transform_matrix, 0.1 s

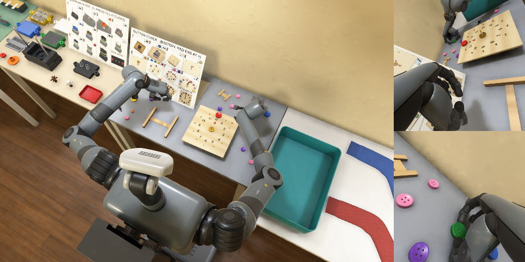R 737 -77 0, 1 0 -100, 99 12 1, 14, tips 17 25 107, 26 67 109, 6 44 64, -13 41 57. L 528 331 109, 0 0 -100, -57 82 0, 0, tips 18 -34 108, 25 -58 109, 6 -44 75, -13 -40 67. Base. Camera -41 -221 1283, 38 24 -89, 48 -88 -4
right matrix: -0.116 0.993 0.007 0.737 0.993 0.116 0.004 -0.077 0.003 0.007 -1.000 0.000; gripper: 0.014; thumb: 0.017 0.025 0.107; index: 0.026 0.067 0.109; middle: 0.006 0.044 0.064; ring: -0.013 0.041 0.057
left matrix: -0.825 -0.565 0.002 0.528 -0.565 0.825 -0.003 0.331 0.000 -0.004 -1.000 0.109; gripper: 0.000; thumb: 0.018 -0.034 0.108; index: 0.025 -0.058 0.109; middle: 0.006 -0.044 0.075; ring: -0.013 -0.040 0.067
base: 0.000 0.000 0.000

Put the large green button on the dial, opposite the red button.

right matrix: -0.116 0.993 0.007 0.738 0.993 0.116 0.004 -0.077 0.003 0.007 -1.000 0.011; gripper: 0.000; thumb: 0.018 0.028 0.106; index: 0.026 0.062 0.107; middle: 0.006 0.045 0.063; ring: -0.013 0.043 0.056
left matrix: -0.825 -0.565 0.002 0.529 -0.565 0.825 -0.004 0.330 0.001 -0.004 -1.000 0.109; thumb: 0.018 -0.035 0.107; ring: -0.013 -0.040 0.066
